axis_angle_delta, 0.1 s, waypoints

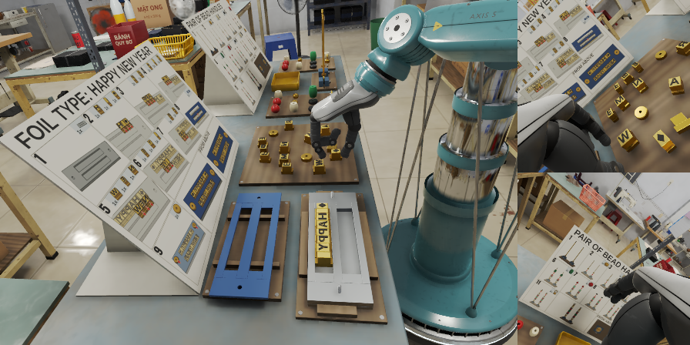R 464 -89 320, 0 0 -100, 100 0 0, 96, tips 15 -12 123, 21 106 124, 4 106 125. L 277 307 56, 0 0 -100, -96 -29 0, 14, tips 15 -26 125, 16 -67 126, 6 -44 74. Base. Camera 170 821 379, 38 -73 -56, -92 -38 -13

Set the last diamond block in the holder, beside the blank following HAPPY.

right position: 0.0 0.0 0.0
left position: 0.6 -4.3 0.1; rotation: -0.29 0.20 -0.94 2.3; gripper: 1.3; thumb: 0.0 0.0 0.0; index: 0.0 0.0 0.0; middle: 0.0 0.1 -0.1
base: 0.0 0.0 0.0
